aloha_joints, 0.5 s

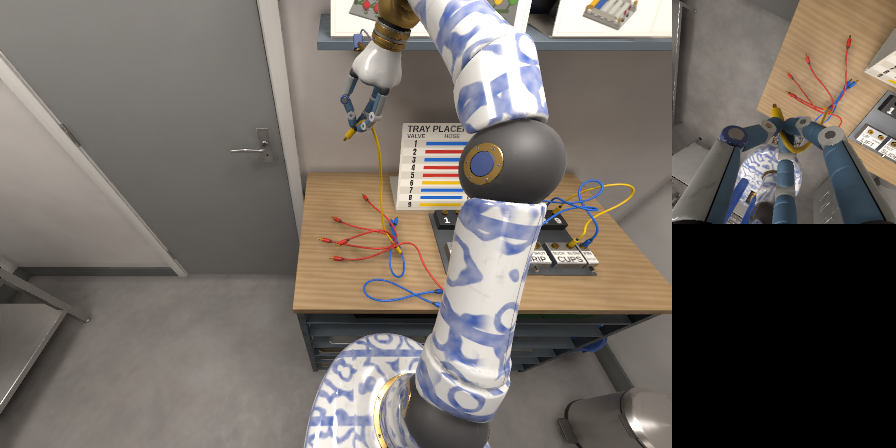R joints 17 30 43 50 -7 100 115, 549 103 435, 3 26 -97, -9 -96 -26, 3, tips 0 -10 147, 7 4 146, -8 8 148. Torso joints 593. Base. Head 0 50. Camera 17 151 733, 64 0 -77, 0 -100 0
[0.299, 0.521, 0.756, 0.866, -0.116, 1.753, 2.004, 0.02, 0.000, -0.010, 0.147, 0.007, 0.004, 0.146, -0.008, 0.008, 0.148, 0.593, 0.000, 0.000, 0.000, 0.000, 0.873]

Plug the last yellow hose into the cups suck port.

[0.298, 0.521, 0.756, 0.864, -0.117, 1.756, 2.005, 0.00, 0.000, -0.004, 0.145, 0.007, 0.004, 0.146, -0.003, -0.003, 0.143, 0.593, 0.000, 0.000, 0.000, 0.000, 0.873]
